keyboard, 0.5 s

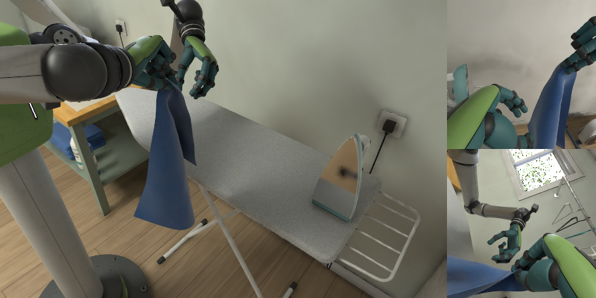R -104 287 547, 53 74 42, -10 -43 90, 0, tips 14 43 124, 24 48 125, 6 48 125, -10 43 56, -22 42 51. L -84 369 673, -37 69 -62, -82 8 57, 33, tips 15 -23 124, 24 -71 126, 6 -71 126, -10 -40 66, -21 -39 60. Camera 1590, 0 63 77, 100 0 0

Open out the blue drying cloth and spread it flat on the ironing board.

R> r1 s1 q10 L> d62 f10 w11 k3 e13 j6 z8 thumb 1 4 0 index 0 -4 0 middle 0 -4 0
